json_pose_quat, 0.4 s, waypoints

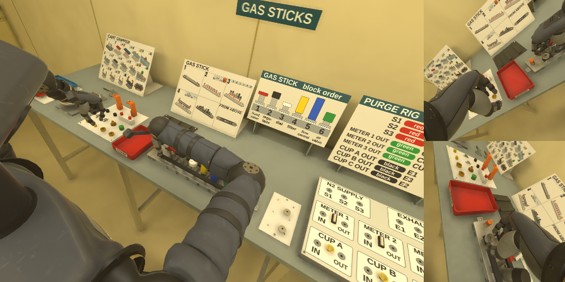R 497 180 923, 1 1 -100, 71 71 2, 17, tips 16 24 124, 15 70 125, 7 43 72, -10 41 61, -21 39 56. L 401 390 1034, 0 -1 -100, -100 -1 0, 8, tips 15 -30 124, 15 -64 125, 6 -43 74, -10 -40 66, -22 -39 59. Base. Camera 67 -277 1520, 67 34 -66, 51 -85 8
{"right": {"position": [0.497, 0.180, 0.923], "rotation": [0.005, 0.382, 0.924, 0.006], "gripper": 0.017, "thumb": [0.016, 0.024, 0.124], "index": [0.015, 0.070, 0.125], "middle": [0.007, 0.043, 0.072], "ring": [-0.010, 0.041, 0.061], "little": [-0.021, 0.039, 0.056]}, "left": {"position": [0.401, 0.390, 1.034], "rotation": [0.001, 0.709, -0.705, 0.002], "gripper": 0.008, "thumb": [0.015, -0.030, 0.124], "index": [0.015, -0.064, 0.125], "middle": [0.006, -0.043, 0.074], "ring": [-0.010, -0.040, 0.066], "little": [-0.022, -0.039, 0.059]}, "base": [0.000, 0.000, 0.000]}

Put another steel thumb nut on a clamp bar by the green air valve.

{"right": {"position": [0.490, 0.150, 0.977], "rotation": [0.004, 0.405, 0.914, 0.003], "gripper": 0.020, "thumb": [0.015, 0.022, 0.124], "index": [0.015, 0.071, 0.125], "middle": [0.007, 0.043, 0.074], "ring": [-0.010, 0.041, 0.065], "little": [-0.021, 0.039, 0.060]}, "left": {"position": [0.400, 0.390, 1.034], "index": [0.015, -0.063, 0.125], "middle": [0.006, -0.043, 0.075], "little": [-0.021, -0.039, 0.059]}}
